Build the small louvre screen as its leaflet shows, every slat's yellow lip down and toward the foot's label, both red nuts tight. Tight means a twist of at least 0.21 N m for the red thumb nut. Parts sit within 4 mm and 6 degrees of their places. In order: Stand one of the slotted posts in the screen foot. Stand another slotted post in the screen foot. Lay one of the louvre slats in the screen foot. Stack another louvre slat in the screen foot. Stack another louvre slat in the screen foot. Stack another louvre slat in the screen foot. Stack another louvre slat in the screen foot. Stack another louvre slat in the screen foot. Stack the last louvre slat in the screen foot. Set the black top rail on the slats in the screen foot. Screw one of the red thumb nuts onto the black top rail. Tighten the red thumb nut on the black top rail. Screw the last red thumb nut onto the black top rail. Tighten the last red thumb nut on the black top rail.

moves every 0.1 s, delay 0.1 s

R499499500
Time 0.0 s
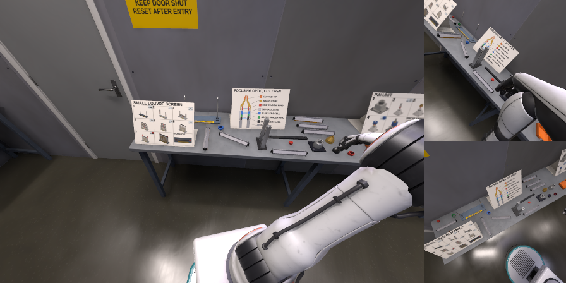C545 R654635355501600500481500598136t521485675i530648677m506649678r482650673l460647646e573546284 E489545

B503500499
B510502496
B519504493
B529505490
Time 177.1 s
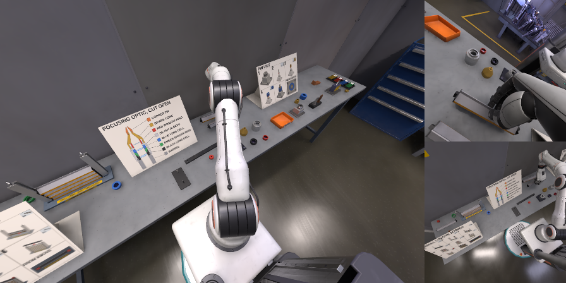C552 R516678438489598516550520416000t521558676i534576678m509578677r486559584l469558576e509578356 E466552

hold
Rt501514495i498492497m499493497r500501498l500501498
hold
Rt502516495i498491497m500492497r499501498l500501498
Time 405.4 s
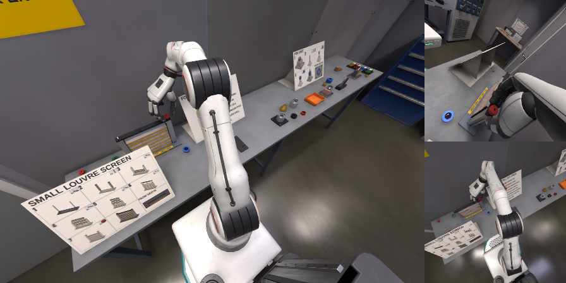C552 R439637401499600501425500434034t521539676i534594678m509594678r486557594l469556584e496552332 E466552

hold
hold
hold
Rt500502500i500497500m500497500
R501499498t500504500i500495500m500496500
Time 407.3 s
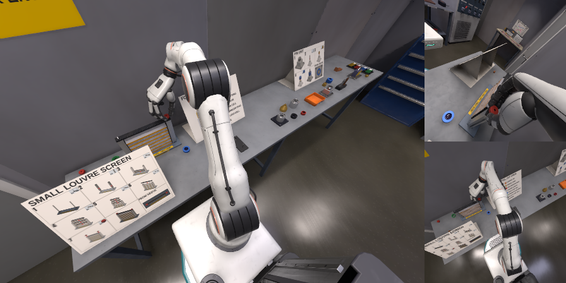C552 R438637401499600500425499434018t522548676i534584678m509590677r486557589l470557580e495552332 E466552

Rt501511497i499492497m500495498r500501496l500501497
Rt501513496i498491497r500501496l500501497
Rt501514496i498491497m500494498r500501496l500501497
Rr500501496l500501497
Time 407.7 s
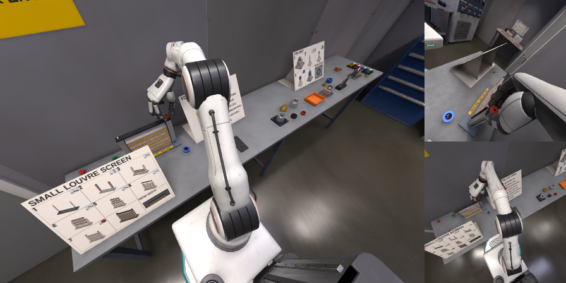C552 R438637401499600500425499434017t521548676i534583678m509590677r486558584l470559576e495552332 E466552

R500498499500503500500r500501497
R500498499500506500500r499502498
R500499499500511500500t501512496i498492497m500495498
R500499499501517500500t501509498i498494498m500497499r499502499
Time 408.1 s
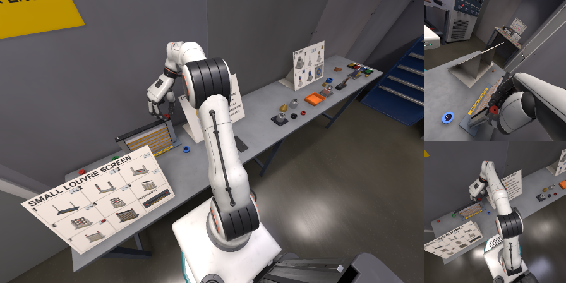C552 R438637401499600500422499437017t521548676i534583678m509590677r486559580l469560573e496551331 E466552

R500498499501522500500t501510497i498493498m500496499
R500498499501526501500t501512496i498492497
R500499499501528501500t502514496i498491497m500495498
R500498499501528501500t502515496m500494498
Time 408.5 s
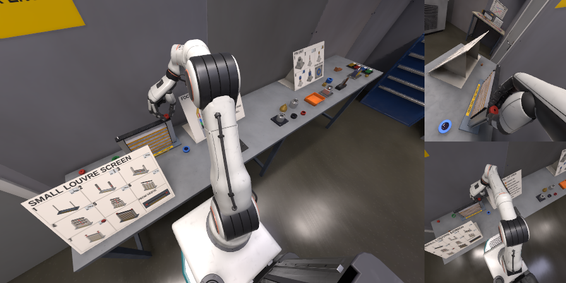C552 R438637401500600500406500466018t521547676i534583678m509590677r485561579l469560572e500545323 E466552

R501498499502528501500
R501498499502529500500m500495498
R501498499501529500500
R500498500501529500500
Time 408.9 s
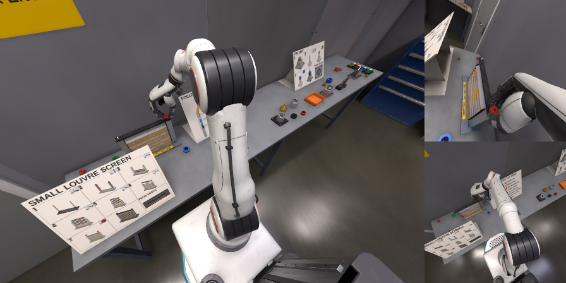C552 R438637401500600499401500515017t522548676i534583678m509590677r485561579l469560572e504537308 E466552

R500499500502529500500
R501499500502528500500
R501499500502525500500
R501499500502523499500
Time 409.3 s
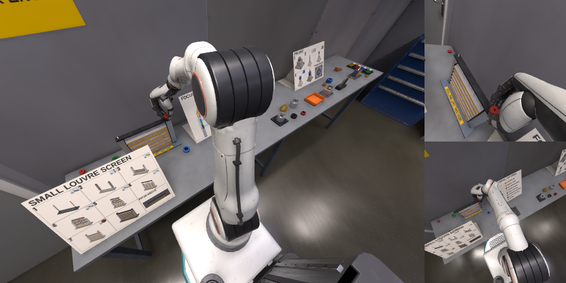C552 R438637401500600499417500556017t522548676i534584678m509590677r485561579l469560572e506534298 E466552

R501499500501521499500
R501499500501520499500
R501499500501518499500t500514495i498490496
R501499500501517499500
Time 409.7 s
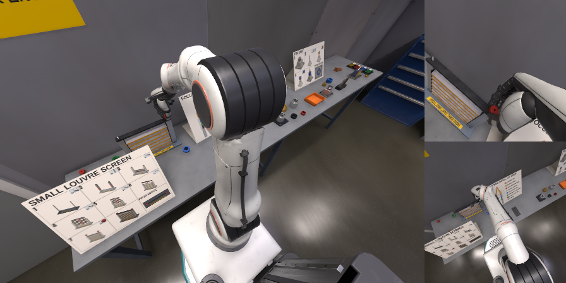C552 R438637401500600500436500577017t522548676i534584678m509590677r485561579l469560572e507533294 E466552

R502499500500517500500
R502499500500517500500
R501499500500518499500
R501499501500520499500
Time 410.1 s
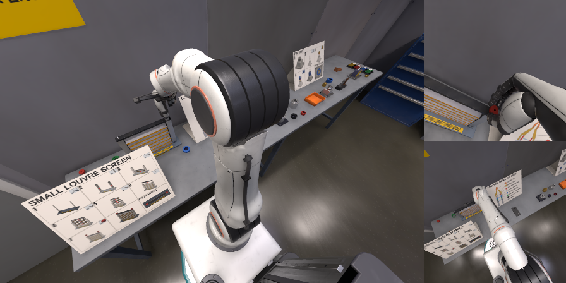C552 R438637401500600500458500591017t521548676i534583678m509590677r485561579l469560572e507533292 E466552

R501499501500522499500
R502499500501523499500
R502499501501526499500
R502499501500529499500
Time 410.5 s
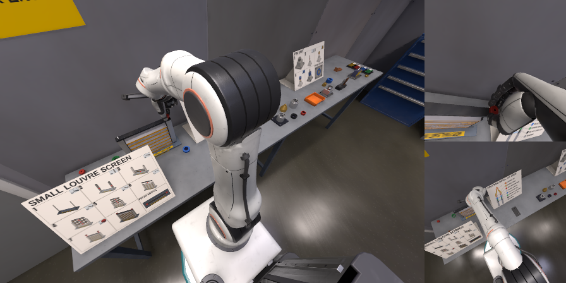C552 R438637401500600500495500600017t521548676i534583678m509590677r485561579l469560572e503533293 E466552

R501499501500530499500
R501499501500529499500
R501499501499529499500
R501499501499528499500
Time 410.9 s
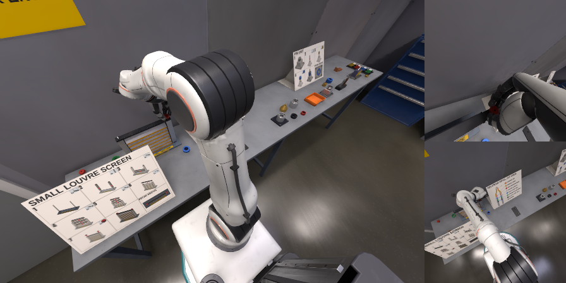C552 R438637401500600501540499592017t521548676i534583678m509590677r485561579l469560572e495536299 E466552

R501499501499528499500
R501499500499526499500
R501499500499522499500
R501499500499517500500
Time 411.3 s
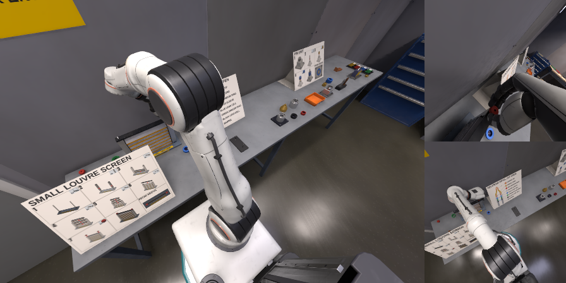C552 R438637401500600500570500571017t520548676i534582677m509590677r485561579l469560572e488540305 E466552

R501499499499511500500
R502499499500506500500t503514496i498492498
Rt503513497
Rt503514496
